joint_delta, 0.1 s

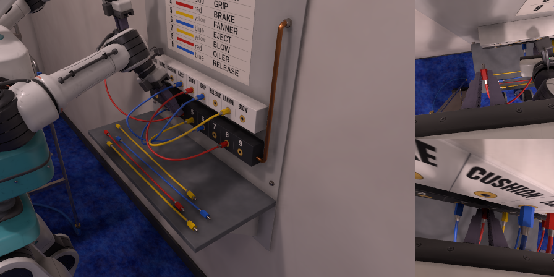R joints 101 -13 -115 61 -96 86 -112, 572 6 134, 40 -38 -84, 1 -91 42, 14. L joints 112 41 -88 87 -81 102 -132, 517 228 314, 15 1 -99, 1 -100 0, 14. Torso joints 357. Camera 8 -901 687, 52 67 -53, 80 -61 1

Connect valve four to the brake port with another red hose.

R496499495487483480491486 L498497499492499499494486
